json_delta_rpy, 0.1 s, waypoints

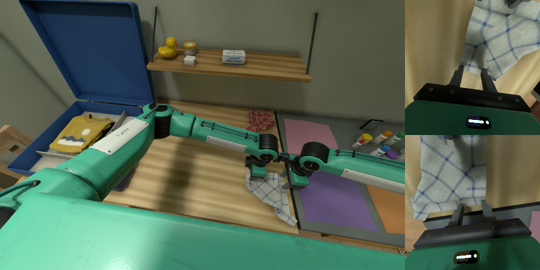R 420 -298 27, 0 2 -100, 100 0 0, 42. L 435 -162 26, 1 -2 -100, -100 0 -1, 42. Base. Head 9 52. Camera 130 9 647, 61 10 -79, 15 -99 0

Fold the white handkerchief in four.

{"right": {"position": {"x": -4.2, "y": 0.4, "z": -4.6}, "rotation": {"roll": 0.3, "pitch": 0.2, "yaw": 0.0}, "grip": 0.41}, "left": {"position": {"x": -3.5, "y": 0.2, "z": -5.1}, "rotation": {"roll": -0.1, "pitch": 0.0, "yaw": 0.0}, "grip": 0.42}, "head": {"pan": -0.2, "tilt": 0.0}}
